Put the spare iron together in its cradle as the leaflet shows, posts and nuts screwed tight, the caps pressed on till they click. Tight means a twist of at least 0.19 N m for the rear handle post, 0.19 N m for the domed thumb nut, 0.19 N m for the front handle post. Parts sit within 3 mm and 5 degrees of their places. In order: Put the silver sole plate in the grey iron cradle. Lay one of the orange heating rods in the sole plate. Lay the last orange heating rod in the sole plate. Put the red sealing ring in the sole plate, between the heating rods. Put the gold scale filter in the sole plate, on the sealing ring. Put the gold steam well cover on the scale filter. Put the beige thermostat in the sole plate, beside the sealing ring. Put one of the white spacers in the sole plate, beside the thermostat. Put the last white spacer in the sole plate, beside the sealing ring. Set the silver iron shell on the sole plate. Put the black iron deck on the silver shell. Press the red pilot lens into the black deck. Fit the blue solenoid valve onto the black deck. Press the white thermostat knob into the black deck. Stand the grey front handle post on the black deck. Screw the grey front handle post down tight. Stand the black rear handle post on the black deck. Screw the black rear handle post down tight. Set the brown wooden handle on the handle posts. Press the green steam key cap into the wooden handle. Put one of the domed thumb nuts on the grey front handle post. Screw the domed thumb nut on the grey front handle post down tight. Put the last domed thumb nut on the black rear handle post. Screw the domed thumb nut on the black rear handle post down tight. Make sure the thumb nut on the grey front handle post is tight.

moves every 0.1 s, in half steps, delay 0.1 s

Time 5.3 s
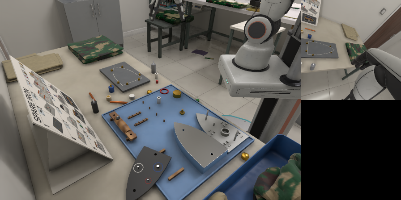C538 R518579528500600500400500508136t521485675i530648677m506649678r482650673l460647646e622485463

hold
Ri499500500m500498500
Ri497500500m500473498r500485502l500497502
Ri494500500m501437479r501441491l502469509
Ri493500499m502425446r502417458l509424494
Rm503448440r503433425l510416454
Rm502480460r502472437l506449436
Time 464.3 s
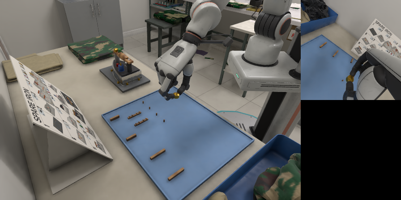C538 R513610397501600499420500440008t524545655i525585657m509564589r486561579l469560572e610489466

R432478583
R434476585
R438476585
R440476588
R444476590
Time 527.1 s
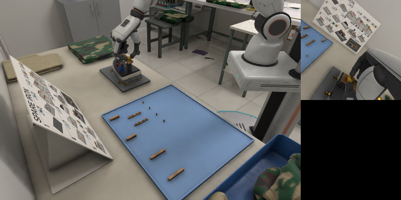C538 R467610465501600500419501441009t524543655i525585658m509562605r486557594l470556584e584500483

Rt501506498i501496497m500500495r500500496l501500496
Rr500500496
Ri501495498m500500495r500500496l501501496
Rm500500496r500500496l501501496
Rt500505499i500494498m500500496r500500496
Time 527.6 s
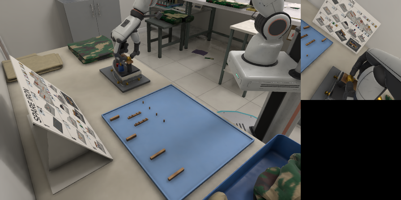C538 R467610465501600500419501441007t525545654i526585656m509562598r486557588l470557579e584500483

Rm500500496r500501496l500501497
Rm500500496r500501496l500501497
Ri501495498m500500496r499501496l500501497
Rt501505498m500501496r499501496l500501497
hold
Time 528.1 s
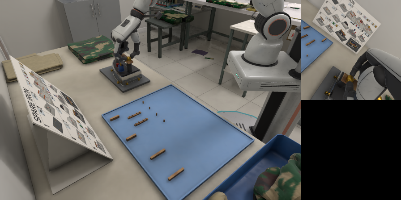C538 R467610465501600500419501441007t524545655i525585657m509562591r486558582l470559574e584500483

Rm500502498r500502498l500501499
hold
hold
Rr499502499
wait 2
Rt500502499i500498499m500500502r500499502l500500501
Rt500496500i500504500m500500503r501498503l500499502
Rt498495500i502505500m500499504r500499504l501499503
Rt493498500i507502500m500499503r500499503l501499503
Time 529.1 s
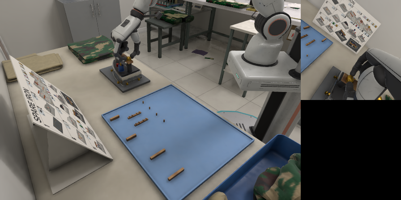C538 R468610465501600500419501441013t524542654i526588657m509564592r486559583l469559575e584500483

Rt487502500i512498500m500500503r500500503
Rt485506500i513494500m500500503l501500502
Rt490507500i508494500r500500502
Rt498507499i502493499m500500502l500500502
Rt504508499i497492498r500499501
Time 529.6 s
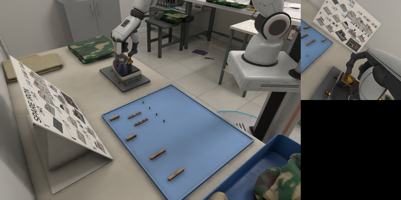C538 R468610465501600500419501441004t507547655i541582657m509563597r486559586l469558578e584500483

Rt507510498i495492498m500500501
Rt507508499m500500501r500500501
Rt507507498i495494497
Rt505505498i495496497
Rt507504498i494497497r500500501l501500501
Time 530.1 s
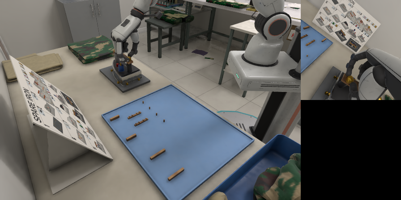C538 R468610465501600500419501441001t513550655i538580657m509563598r486558587l469558579e584500483

Rt508503498i493497497m500500501
Rt509503498i494496497
Rt509504497i494496496
Rt508505497i495495497
Rt506506497
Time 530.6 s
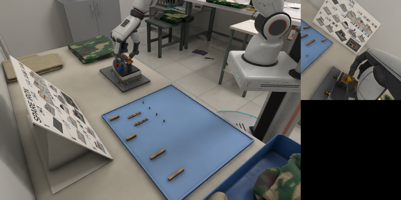C538 R467610465501600500419501441007t522546655i528585657m509563599r486558588l470558580e584500483

Rt503505498i499495498
Rt501500499i500500499
Rt500496500i499504500
Rt500495500i499505500
hold
